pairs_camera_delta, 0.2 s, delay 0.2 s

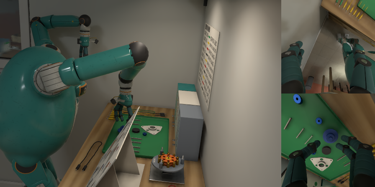R -84 139 1522, -6 95 30, -67 -26 70, 47, tips 0 -29 146, 12 41 147, -12 28 147. L -336 -196 1788, -7 95 31, 34 32 -89, 126, tips 0 75 145, 12 -74 147, -12 -74 147. Base. Camera 691, 7 -95 -31

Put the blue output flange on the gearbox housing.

R: position x=-5 y=+8 z=+7 rotation rx=+0.6 ry=-2.2 rz=-0.7 grip=-9 thumb thumb_x=+0 thumb_y=+6 thumb_z=-2 index index_x=+0 index_y=-8 index_z=-1 middle middle_x=+0 middle_y=-5 middle_z=-1 | L: position x=+0 y=+0 z=+0 | base forward=+0 left=+0 turn_left=+0.0
